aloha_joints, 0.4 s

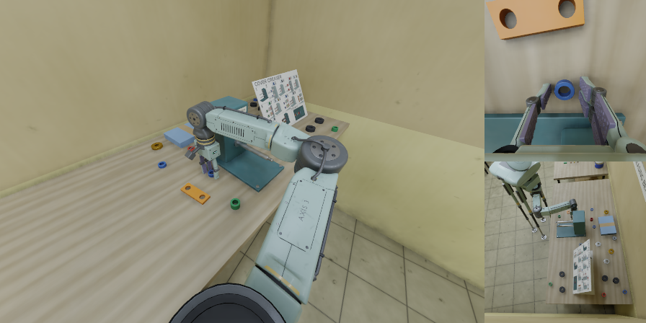R joints 49 103 -85 99 103 -93 105, 737 11 18, 0 0 -100, 82 57 0, 50. Torso joints 589. Base. Head -12 40. Camera 239 -17 478, 75 -15 -64, -20 -98 0
[0.863, 1.791, -1.486, 1.727, 1.801, -1.618, 1.838, 0.41, 0.589, 0.000, 0.000, 0.000, -0.202, 0.700]

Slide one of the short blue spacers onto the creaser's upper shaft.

[0.863, 1.791, -1.486, 1.727, 1.801, -1.618, 1.838, 0.18, 0.589, 0.000, 0.000, 0.000, -0.201, 0.700]
